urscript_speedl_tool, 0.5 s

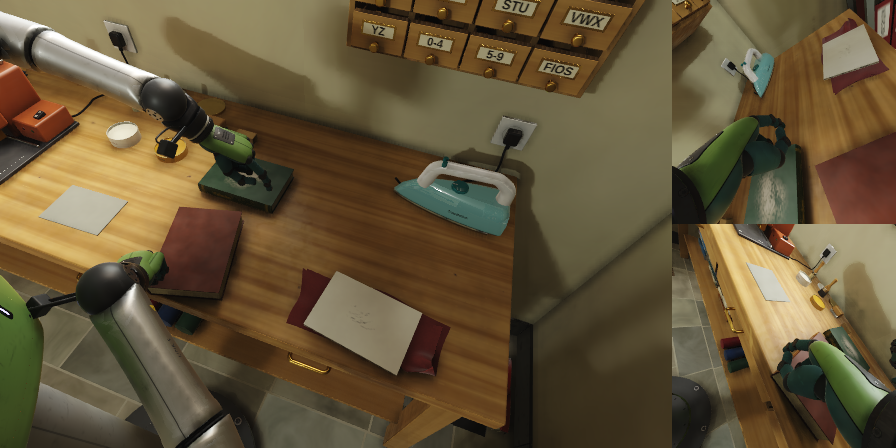R -330 652 324, 0 100 0, -33 0 95, 0, tips 33 78 95, 29 110 121, 5 40 64, -10 38 59, -22 38 55. L -178 583 558, 0 100 0, -100 0 -6, 0, tips 33 -78 94, 29 -110 121, 6 -40 64, -10 -38 58, -22 -38 54. Camera 696, 4 79 61, 100 -6 0

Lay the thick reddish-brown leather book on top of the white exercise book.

speedl(in_tool([-0.055, -0.053, 0.024, 0.00, 0.00, 0.00]), a=5) # right
rq_move(255) # right
set_thumb([0.000, 0.000, 0.000]) # right
set_index([0.000, 0.000, 0.000]) # right
set_middle([0.000, 0.000, 0.000]) # right
set_ring([0.000, 0.000, 0.000]) # right
set_little([0.000, 0.000, 0.000]) # right
speedl(in_tool([0.000, 0.000, 0.000, 0.00, 0.00, 0.00]), a=5) # left
rq_move(255) # left
set_thumb([0.000, 0.000, 0.000]) # left
set_index([0.000, 0.000, 0.000]) # left
set_middle([0.000, 0.000, 0.000]) # left
set_ring([0.000, 0.000, 0.000]) # left
set_little([0.000, 0.000, 0.000]) # left
